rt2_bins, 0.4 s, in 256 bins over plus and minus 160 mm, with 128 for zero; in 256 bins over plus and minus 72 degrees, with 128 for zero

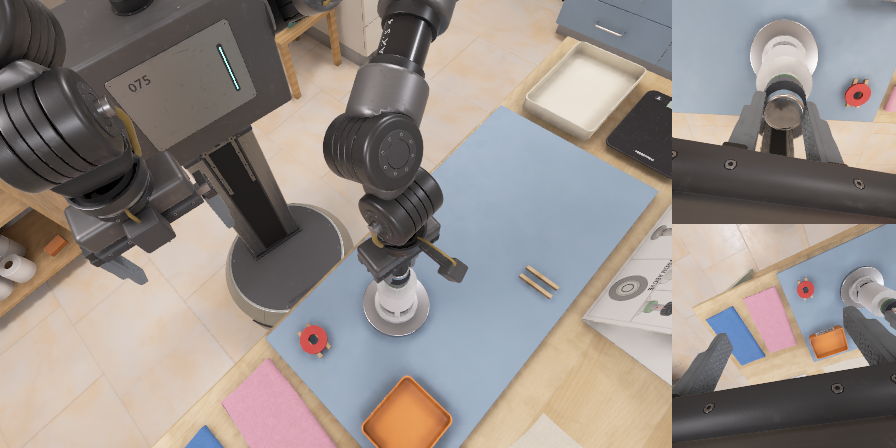R 441 -124 428, 0 0 -100, 0 100 0, 110. L 563 110 231, 0 0 -100, 0 -100 0, 36. Base. Camera 737 -41 840, -44 17 -88, 57 81 -12

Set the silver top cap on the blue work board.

0 128 128 128 128 128 128 0 128 128 134 128 128 128 186 128 128 128
